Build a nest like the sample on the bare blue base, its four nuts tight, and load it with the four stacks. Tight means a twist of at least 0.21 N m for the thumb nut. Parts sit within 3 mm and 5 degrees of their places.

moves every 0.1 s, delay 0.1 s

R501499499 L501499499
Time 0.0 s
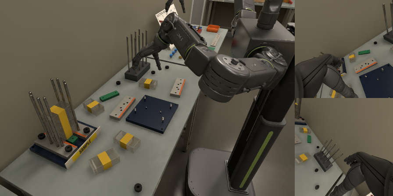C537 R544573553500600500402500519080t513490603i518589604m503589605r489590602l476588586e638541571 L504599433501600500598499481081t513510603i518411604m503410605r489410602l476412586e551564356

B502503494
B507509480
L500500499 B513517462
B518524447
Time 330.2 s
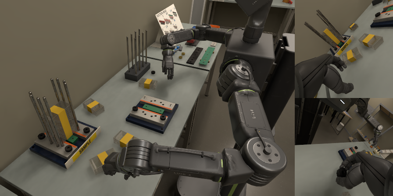C537 R535648495500600500505500400020t514522604i521555605m505554605r491536547l482535542e592608564 L481647343501600499581499441043t513489604i520433605m505433605r492466555l482468550e572604325

R501499466500477500500e464487480
R502498466500478500500e465486478
R502498467500478500500e466484476
R502498467499477500500e467484474
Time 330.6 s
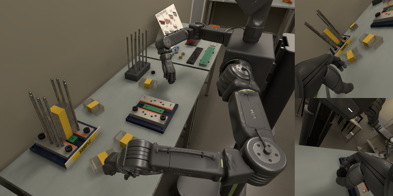C537 R535648483500600500532500405020t514522604i521555605m505554605r491536547l482535542e579603557 L481647343501600499581499441043t513489604i520433605m505433605r492466555l482468550e572604325

R501499468499477500500e467484470 Le499499500
R500499467500477501500e468485468
R501499467500477501500e469484465
R502501466500477500500e470485462
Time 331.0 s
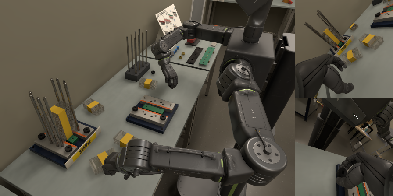C537 R535648472500600500557500418020t514522604i521555605m505554605r491536547l482535542e568598547 L481647343501600499581499441043t513489604i520433605m505433605r492466555l482468550e572604325

R501500466500477500500e472485460
R501501468500478500500e475486458
R501502470500479501500e478487459
R501504474499482501500e482491463
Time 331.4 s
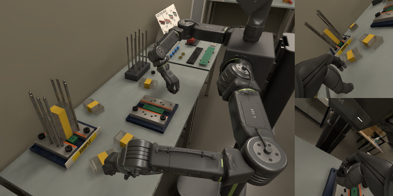C537 R535648460500600500577500436020t514522604i521555605m505554605r491536547l482535542e558593534 L481647343501600499581499441043t513489604i520433605m505433605r492466555l482468550e573603325

R500505479499485501500
R500508484500488500500 L501499501
R500510487500489500500
R501510488500490500500t500517495e493505478
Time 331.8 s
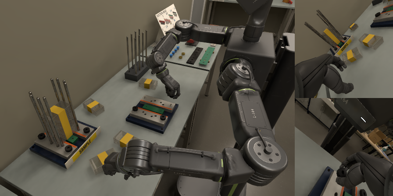C537 R535650453500600500587500451020t514522604i521555605m505554605r491536547l482535542e553591523 L481647343501600499581499441043t513489604i520433605m505433605r492466555l482468550e573603325

R501510488500490501500e494500479
R501508490500492501500e495498482
R501506493500494501500e496497485
R501504496500496500500e498498490
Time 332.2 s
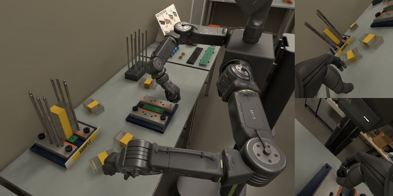C537 R535654449500600500592500461020t513522604i521555605m505554605r491536547l482535542e551592516 L481647343501600499581499441043t513489604i520433605m505433605r492466555l482468550e572604325

hold
hold
hold
hold
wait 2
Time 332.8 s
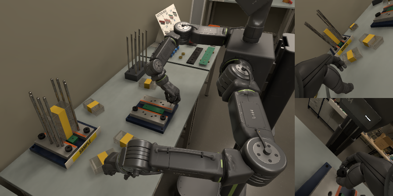C537 R535655448500600500593500464020t513522604i521555605m505554605r491536547l482535542e550591513 L481647343501600499581499441043t513489604i520433605m505433605r492466555l482468550e572604325

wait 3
R501501500
hold
R500502500
R500502500
R500503499
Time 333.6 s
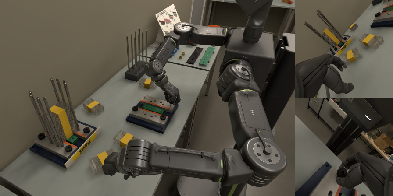C537 R535655448500600500593500464020t513522604i521555605m505554605r491536547l482535542e550592513 L481647343501600499581499441043t513489604i520433605m505433605r492466555l482468550e572604325

hold
hold
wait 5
R501500500t502517495
R501501500
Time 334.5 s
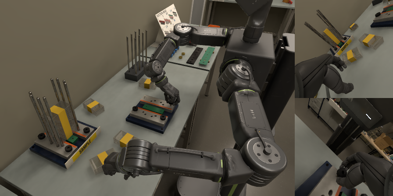C537 R534656447500600500593500464020t513522604i521555605m505554605r491536547l482535542e550592512 L481647343501600499581499441043t513489604i520433605m505433605r492466555l482468550e572604325

R501502500
R501503501
R501503501
R501503501
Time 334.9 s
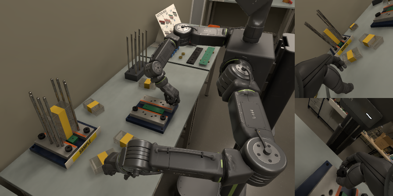C537 R534657447500600500593500464020t513522604i521555605m505554605r491536547l482535542e550593512 L481647343501600499581499441043t513489604i520433605m505433605r492466555l482468550e572604325

R501503500
R501503500
R501503500500500501500
R501502501
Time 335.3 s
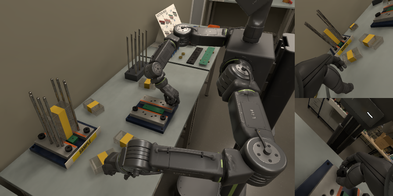C537 R534658447500600500593500464020t514522604i521555605m505554605r491536547l482535542e550594512 L481647343501600499581499441043t513489604i520433605m505433605r492466555l482468550e572604325

hold
hold
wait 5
R501501500500508500500e502511507
R500501500500516500500e505519516
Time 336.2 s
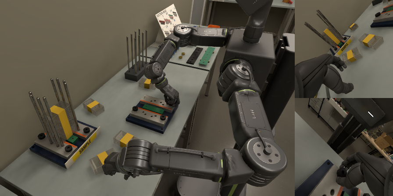C537 R534659447500600500593500464020t514522604i521555605m505554605r491536547l482535542e550594512 L481647343501600499581499441043t513489604i520433605m505433605r492466555l482468550e572604325

R500501500499522500500e507521522
R500501501499524500500e506509520
R500500500500524500500e506499519
R500500500500524500500e506497517 Le500498500
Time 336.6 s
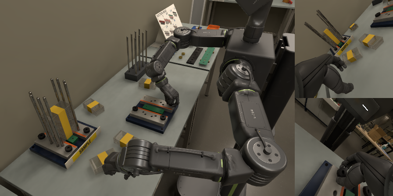C537 R534659447500600500583500445020t514522604i521555605m505554605r491536547l482535542e552599518 L481647343501600499581499441043t513489604i520433605m505433605r492466555l482468550e572604325

R500500500500524500500e507502518
R500500500500524500500
R500501500499524501500
R501501500499524501500
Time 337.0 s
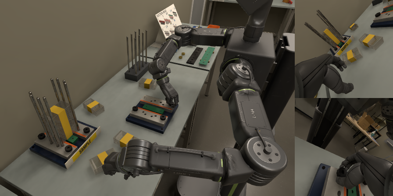C537 R534659447500600500565500424020t514522604i521555605m505554605r491536547l482535542e554599525 L481647343501600499581499441043t513489604i520433605m505433605r492466555l482468550e572603325

R501501500499524500500
R501501500500524500500e506490514
R500501500500524500500e505486511 Le500501500
R500500500500524500500
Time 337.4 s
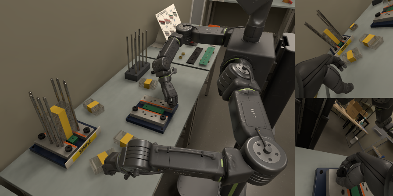C537 R534659447500600500540500409020t514522604i521555605m505554604r491536547l482535542e556597530 L481647343501600499581499441043t513489604i520433605m505433605r492466555l482468550e572604325

R501500501500524500500t499518495i498490498m500494498
R501501501500524500500
R500501501500524500500
R500501501499524500500e501470496
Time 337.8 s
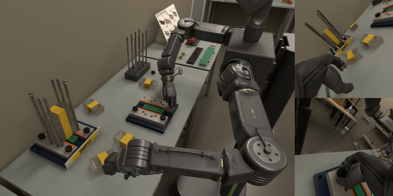C537 R534659447500600501513501401020t513522604i521555605m506554605r491536547l482535542e558591533 L481647343501600499581499441043t513489604i520433605m505433605r492466555l482468550e572604325

R500500501499524500500e501467494
R500500501500524500500e501472493
R501500501500524500500e501486497
R501501501500523500500e502504505
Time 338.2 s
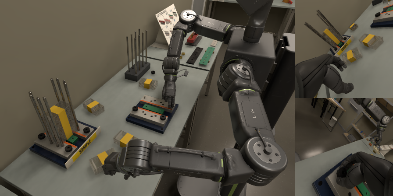C537 R534659448500600500484500401020t513521604i521555605m506554605r491536547l482535542e559581532 L481647343501600499581499441043t513489604i520433605m505433605r492466555l482468550e572604325

R500500501500524501500e502519509
R500501501500524501500t503518495i497491497e502526510
R500500501500525501500
R500500501500525501500
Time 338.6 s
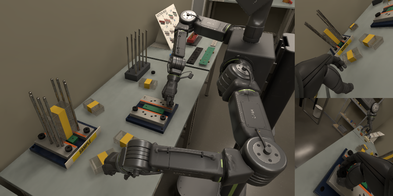C537 R534659448500600500458500409020t512521604i521554605m506554605r491536547l482535542e560584535 L481647343501600499581499441043t513489604i520433605m505433605r492466555l482468550e572604325

R500500501500524500500
R500500501500524500500
R500500501500524500500
R500500502500524501500
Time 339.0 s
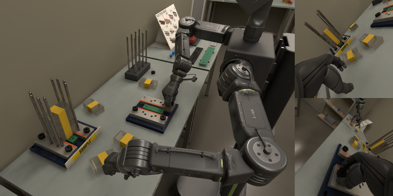C537 R534659448500600500434500425020t513521604i520555605m506554605r491536547l482535542e560592537 L481647343501600499581499441043t513489604i520433605m505433605r492466555l482468550e572604325

R500500502500524501500
R500500501501524501500e493510488
R501500501501524500500e491503484
R501500501501524500500e490497482 Le500499500
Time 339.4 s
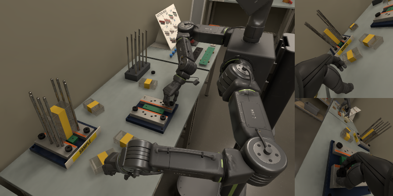C537 R534659448500600500415500447020t514521604i520555605m506553605r491536547l482535542e559597535 L481647343501600499581499441043t513489604i520433605m505433605r492466555l482468550e572604325

R501500501500524500500e489489479
R501500501500524500500e488482476
R501500501500524501500e488475472
R501500501501524500500e489477470
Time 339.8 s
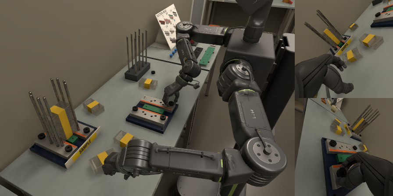C537 R534659448500600500404501473020t514521604i520555605m506553605r491536547l482535542e555594528 L481647343501600499581499441043t513489604i520433605m505433605r492466555l482468550e572604325

R501500501501524500500e491484472 Le500502500
R501500501501524500500e492479469
R501500501500524500500e493472466
R501500501500523500500e495467462
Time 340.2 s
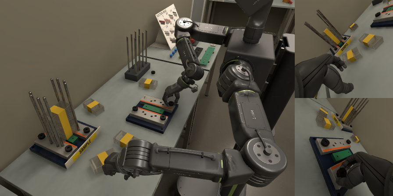C537 R534659448501600500400501502020t513521604i520555605m506553605r491536547l482535542e552587519 L481647343501600499581499441043t513489604i520433605m505433605r492466555l482468550e572604325

R501500501500524500500e497469462
R501500501501522500500e500474465
R501500501501516500500e501483475
hold
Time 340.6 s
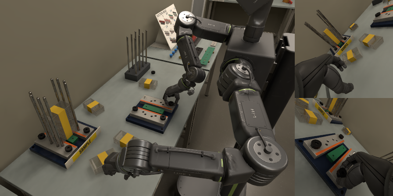C537 R534659448500600500404500529020t513521604i520555605m506553605r491536547l482535542e551577507 L481647343501600499581499441043t513489604i520433605m505433605r492466555l482468550e572603325

R501500501500503500500
hold
hold
R501500501t501514496i499493498m500496499
